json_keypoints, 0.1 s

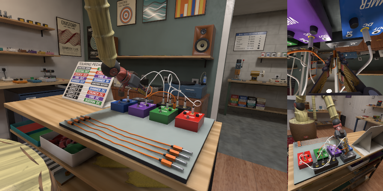R 806 243 108, 87 -12 -47, 14 99 0, 12. Camera 120 -207 253, 81 55 -20, 57 -82 4
{"arm": {"points": [701.4, 256.9, 164.2, 804.2, 226.5, 107.7, 808.6, 258.6, 107.8]}}

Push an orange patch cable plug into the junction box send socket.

{"arm": {"points": [702.5, 256.4, 162.7, 805.5, 228.6, 106.1, 809.1, 255.2, 106.0]}}
